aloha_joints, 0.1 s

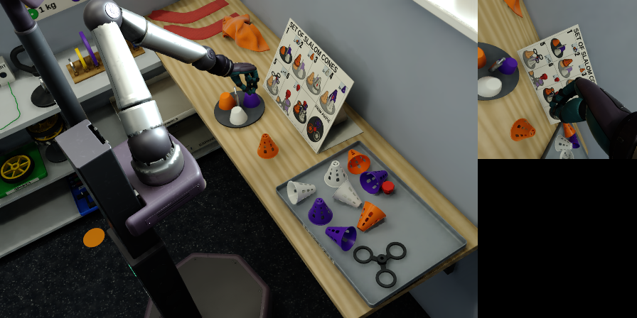R joints -72 43 -50 119 -3 2 23, 489 152 221, 7 -34 -94, 98 21 0, 0, tips 15 42 124, 24 50 125, 6 50 125, -10 41 61, -22 41 55. Torso joints 808. Base. Camera -191 -992 1434, 29 58 -76, 79 -60 -16
[-1.253, 0.746, -0.865, 2.074, -0.051, 0.027, 0.404, 0.00, 0.015, 0.042, 0.124, 0.024, 0.050, 0.125, 0.006, 0.050, 0.125, -0.010, 0.041, 0.061, -0.022, 0.041, 0.055, 0.808, 0.000, 0.000, 0.000]

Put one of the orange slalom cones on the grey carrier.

[-1.260, 0.728, -0.875, 2.074, -0.048, 0.042, 0.390, 0.00, 0.015, 0.046, 0.123, 0.024, 0.049, 0.124, 0.006, 0.049, 0.125, -0.010, 0.041, 0.060, -0.021, 0.041, 0.055, 0.784, 0.000, 0.000, 0.000]
